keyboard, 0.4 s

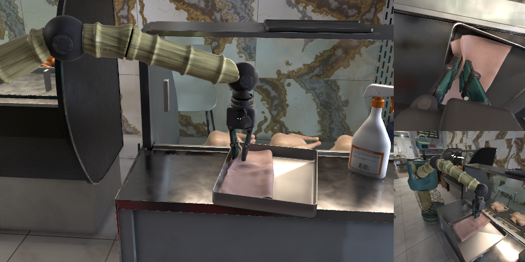R 129 566 1191, 0 100 1, 97 0 -22, 15. Camera 1493, 0 39 92, 100 0 0

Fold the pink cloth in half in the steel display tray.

> d3 r23 s12 e17 z20
